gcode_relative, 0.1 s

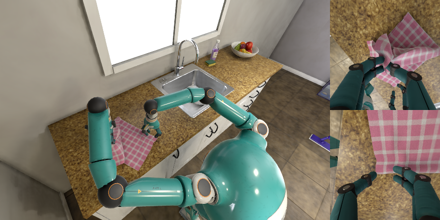R 464 184 962, 0 1 -100, 91 41 0, 36, tips 0 -27 145, 12 26 147, -12 26 146. L 509 395 1064, 0 0 -100, 85 -52 0, 0, tips 0 8 144, 12 -9 146, -12 -8 145. Camera 60 464 1722, 49 -45 -74, -64 -77 5

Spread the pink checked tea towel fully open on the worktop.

T1 G91 G1 X0.1 Y1.1 Z-7.0 A0.0 B-0.5 C0.0 S36.0
